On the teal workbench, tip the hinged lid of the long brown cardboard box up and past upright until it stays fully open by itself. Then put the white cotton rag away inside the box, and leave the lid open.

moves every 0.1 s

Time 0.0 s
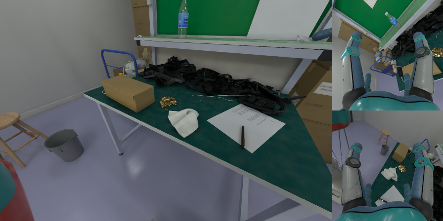C536 R565494299412535532544535583126t500427623i572500623m500572623r428500623e605515222 L440443355542523588589510455126t500573623i573500623m500427623r427500623e375490306

R500499499 L500499499t500499500i499500500m500501500r501500500
L500506502500501501500t500491500i491500500m500509500r509500500
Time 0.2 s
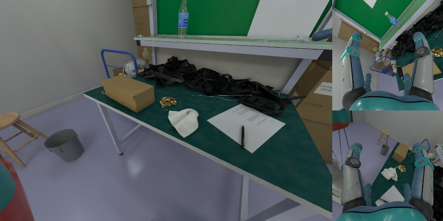C536 R565494298412535532544535583126t500427623i572500623m500572623r428500623e605515222 L440444355542523588589510455126t500572623i572500623m500428623r428500623e375490306

L499519507500503504500t500488500i488500500m500512500r512500500
R499498500 L499532512500504507500t500489500i489500500m500511500r511500500
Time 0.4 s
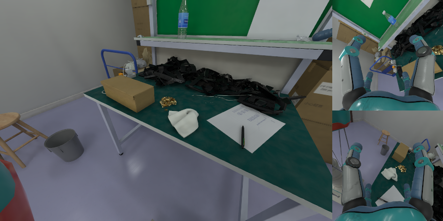C536 R565494298412535532544535583126t500427623i572500623m500572623r428500623e605516222 L440450358543525587587514453113t500563623i563500624m500437624r437500624e376494305

L499542515500505508500t500491500i489500500m500511500r511500500
L499546516500506509500t500494500i490500500m500510500r510500500
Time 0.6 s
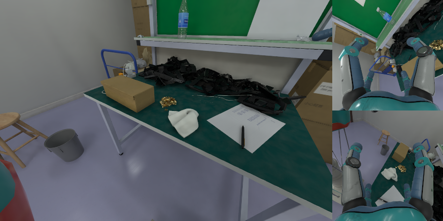C536 R565494299412535532544535583126t500427623i572500623m500572623r428500623e605515222 L440460361545527585584519449103t500558624i558500623m500442624r442500624e376502301

L498548516500507509500t500495500i496500500m500504500r504500500
L498548515500506509500t500495500i496500500m500504500r504500500
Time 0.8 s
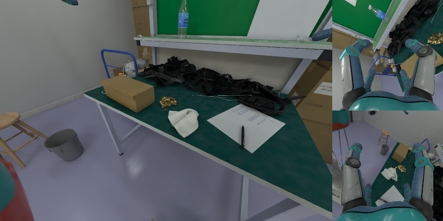C536 R565494299412535532544535583126t500427623i572500623m500572623r428500623e605515222 L440471365547531583580525445096t500555624i554500623m500446623r446500623e377509296

L498549514501506509500t500501500i494500500m500506500r506500500
L498549512501506510500t500489500i475500497m500525497r525500497e499517475
